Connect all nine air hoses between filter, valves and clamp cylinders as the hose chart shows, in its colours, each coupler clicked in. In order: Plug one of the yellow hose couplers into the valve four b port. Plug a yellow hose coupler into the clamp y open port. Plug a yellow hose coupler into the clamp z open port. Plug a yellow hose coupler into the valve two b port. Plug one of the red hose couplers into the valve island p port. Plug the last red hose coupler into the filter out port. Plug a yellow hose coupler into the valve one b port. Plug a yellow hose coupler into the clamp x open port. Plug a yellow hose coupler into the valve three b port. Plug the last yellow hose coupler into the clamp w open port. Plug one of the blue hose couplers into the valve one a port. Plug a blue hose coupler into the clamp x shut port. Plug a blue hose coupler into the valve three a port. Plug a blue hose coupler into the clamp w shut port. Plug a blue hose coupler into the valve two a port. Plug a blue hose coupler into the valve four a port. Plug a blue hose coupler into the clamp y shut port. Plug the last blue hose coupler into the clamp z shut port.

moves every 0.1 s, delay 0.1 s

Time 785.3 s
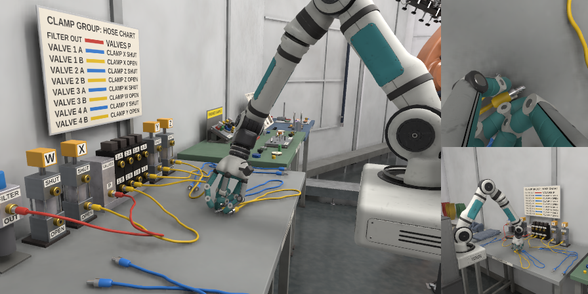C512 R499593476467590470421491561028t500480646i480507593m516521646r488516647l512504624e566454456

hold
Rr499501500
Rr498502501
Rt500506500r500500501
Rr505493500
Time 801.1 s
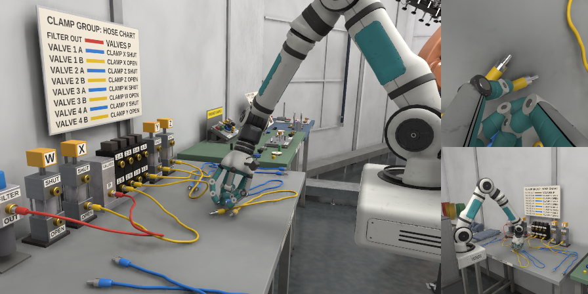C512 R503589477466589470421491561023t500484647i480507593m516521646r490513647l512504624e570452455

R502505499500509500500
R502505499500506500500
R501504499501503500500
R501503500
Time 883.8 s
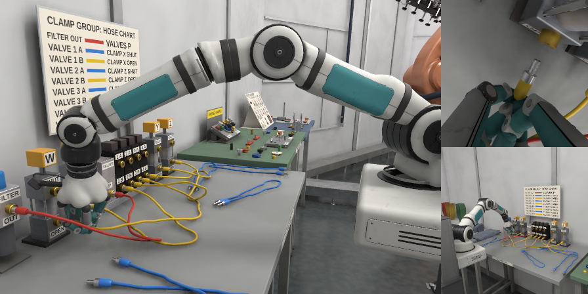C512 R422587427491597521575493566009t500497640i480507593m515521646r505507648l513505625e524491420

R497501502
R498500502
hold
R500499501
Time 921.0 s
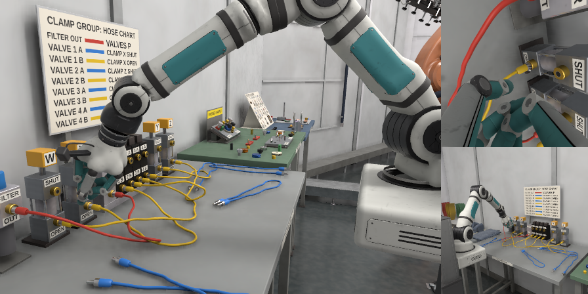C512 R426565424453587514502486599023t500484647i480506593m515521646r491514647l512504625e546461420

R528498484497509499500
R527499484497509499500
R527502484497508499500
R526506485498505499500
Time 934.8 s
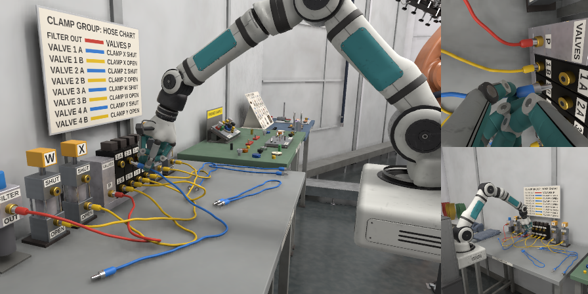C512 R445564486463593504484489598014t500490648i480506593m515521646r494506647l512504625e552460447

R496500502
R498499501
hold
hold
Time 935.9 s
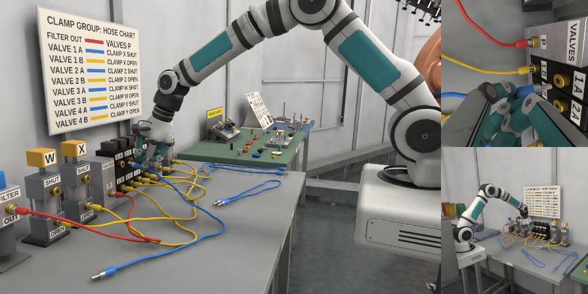C512 R443565486464593505485489598014t500490648i480506593m515522646r494506647l512504625e549462448

R497499501498503494500
R497499501498503494500
R498500502498503494500
R498500502499503494500
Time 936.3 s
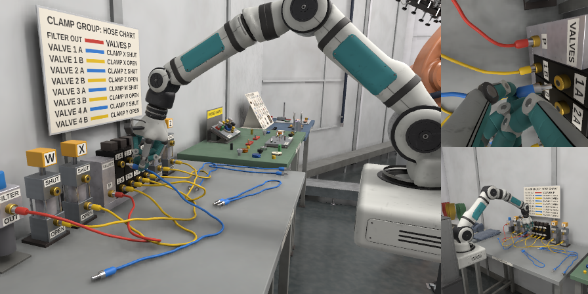C512 R441565487472596503488493599014t500490648i480506593m515522646r494506647l512504625e546465448

R497499502499503494500
R497499501499502496500
R498499502
hold
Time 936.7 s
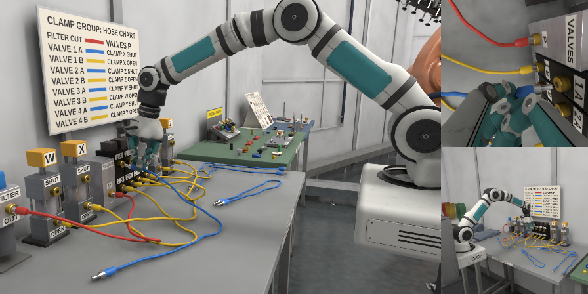C512 R440565487480598502491496600014t500490648i480506593m515522646r494506647l512504625e542470450

R501498501500500500500
hold
hold
R501498500
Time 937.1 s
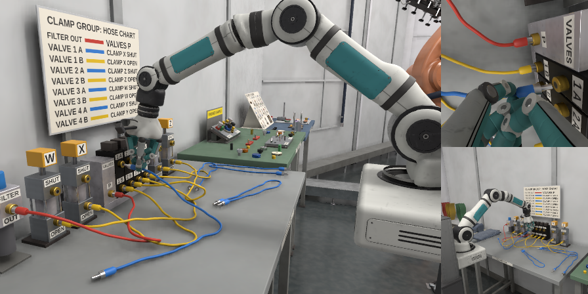C512 R439565487480598502491496600014t500490648i480506593m515522646r494506647l512504625e541471450

hold
R500498500
R499498500
R499498500
R500498501
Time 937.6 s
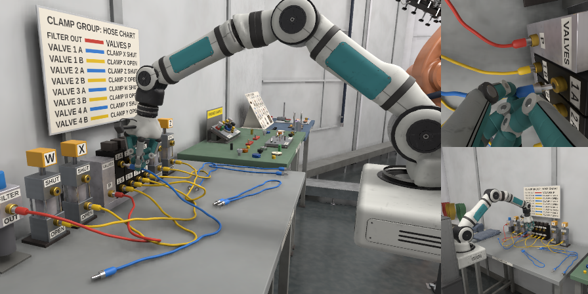C512 R439565487480598502491496600014t500490648i480506593m515522646r494506647l512504625e541471450

R500499501
R500499501
R499499501
hold
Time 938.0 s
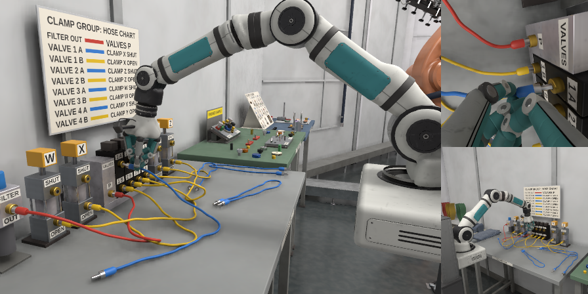C512 R438565488480598502491496600014t500490648i480506593m515522646r494506647l512504625e540472450

hold
Rm501500500
hold
hold
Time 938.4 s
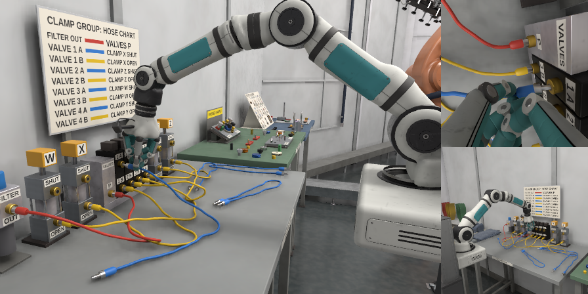C512 R438565488480598502491496600014t500490648i480506593m515522646r494506647l512504625e540472450

R500498501
R500497501
R500496501
R500496501
R499497500500500502500
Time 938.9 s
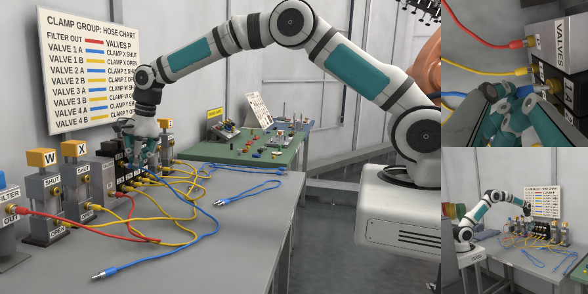C512 R437564488481598502491496600015t500489648i480506593m516522646r493506647l512504625e540472450

R499497500501500503500
R500496501501500503500r502495498
R500497501501500503500
R500497501501500504500
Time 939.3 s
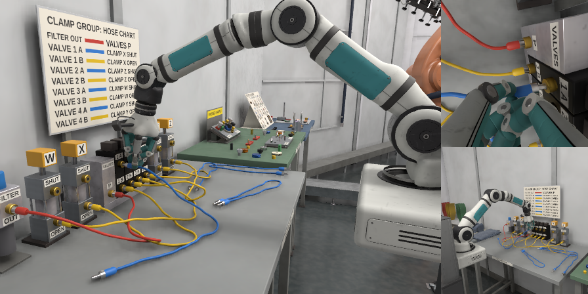C512 R437563488477597503491495599015t500490648i480506593m516522646r491505648l512504625e541470449

R500498501501500504500t500507495
R500498501501500504500r504495497
R500498501501500503500t500507494r504495497
R501499501501500502500t500505496
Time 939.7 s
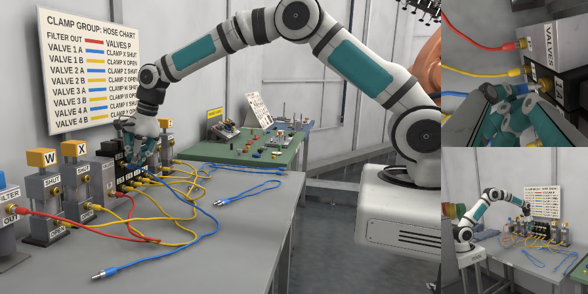C512 R436563488472596505492493599012t500494645i480506593m516522646r492503647l512504625e543468449

Rt500502499r503495498
Rt500501501
Rt500500501
hold
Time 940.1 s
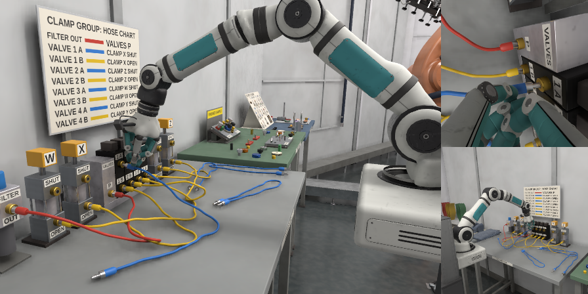C512 R436563488471595505492492599012t500493646i480506593m516522646r492502648l512504625e543468449

hold
hold
Rt500492501r499509502
Rr499510502
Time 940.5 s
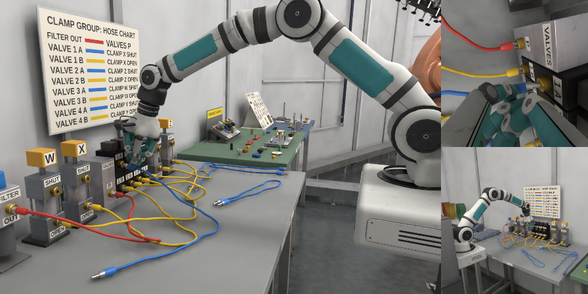C512 R436563488471595505492492599013t500492646i480506593m516522646r492502648l512504625e543468449

Rt500494500
Rt500500498r497508501
Rr497506500
Rr498503499
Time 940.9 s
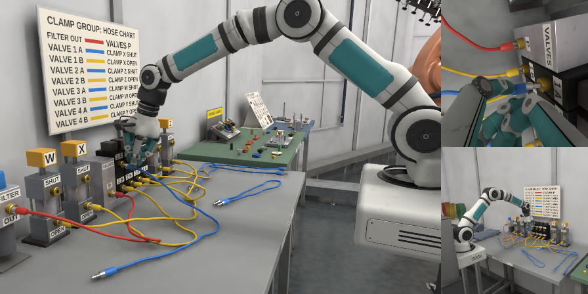C512 R436563488471595505492492599021t500486645i480506593m516522646r490513649l512504625e543468449

Rr500500498
Rt500499501r501498498
Rt500498501
Rt500497502
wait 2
R503499500501501502500
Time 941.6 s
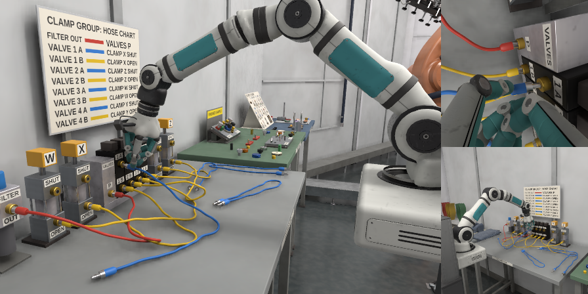C512 R436563488471595505492492599023t500484647i480506593m516522646r490513647l512504625e543468449

R504500499501502504500
R506500498502503506500
R506501499502503507500
R506501499502503507500
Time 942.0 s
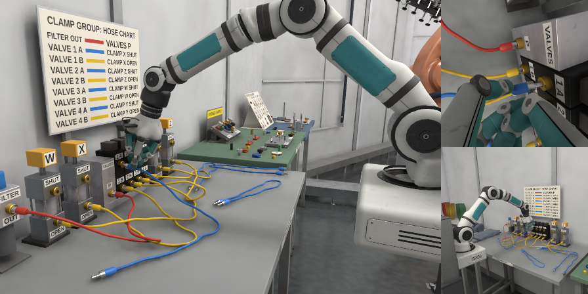C512 R437563487465593509496489599023t500484647i480506593m516522646r490513647l512504625e547464447

R506501499502503507500
R504502499503503507500
R503503500503503507500
R502505500502503507500
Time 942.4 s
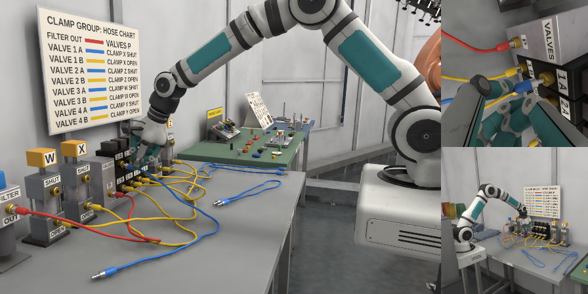C512 R438564487456588514502485599023t500484647i480506593m516522646r490513647l512504625e550460445

R502504500502503508500
R502503500502503507500
R502502500502503505500
R501501500
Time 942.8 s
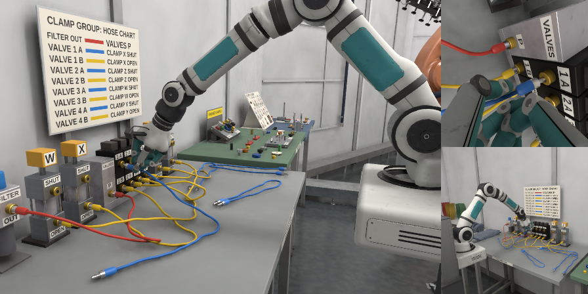C512 R438566487448583519508482598023t500484647i480506593m516522646r490513647l512504625e552459444

R501500500500500501500
hold
hold
hold
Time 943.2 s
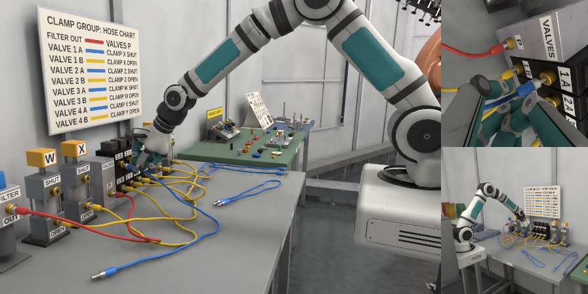C512 R438567487446582520509482598023t500484647i480506593m516522646r490513647l512504625e552459444

hold
R501498501
R501497501
hold
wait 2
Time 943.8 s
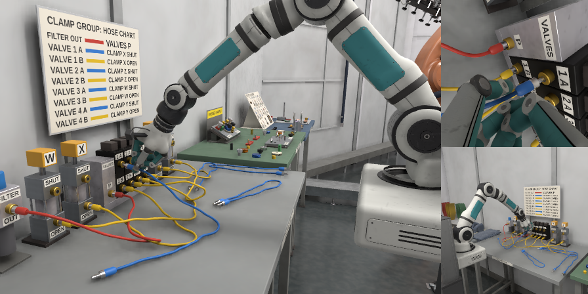C512 R438566487446582520509482598023t500484647i480506593m516522646r490513647l512504625e552459444

Rt500507500r505495499
Rt500508500r506493499
Rr506493498
hold
hold
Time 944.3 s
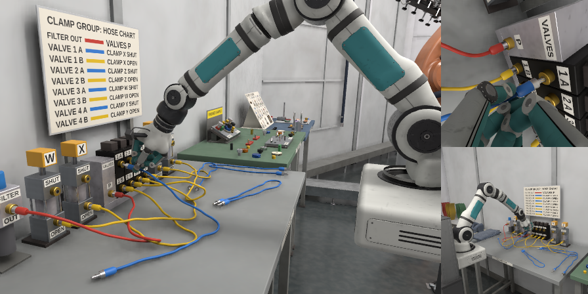C512 R438566487447582520509482598015t500490648i480506593m516522646r494509647l512504625e552459444

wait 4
R501498501500500499500
R501497501499500498500
R501497501499499497500
R501496502499499497500
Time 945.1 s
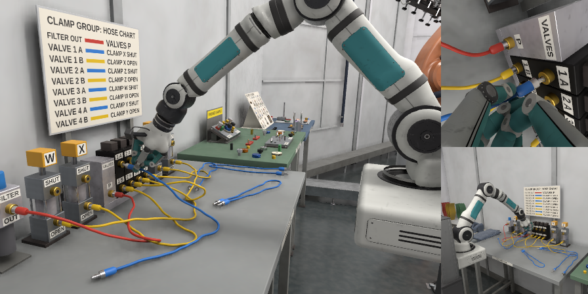C512 R438566487448583519508483598016t500490648i480506593m516522646r494509647l512504625e552459444

R500496501499499497500
R500497501499499497500
R500497501499499497500
R500496502499500497500
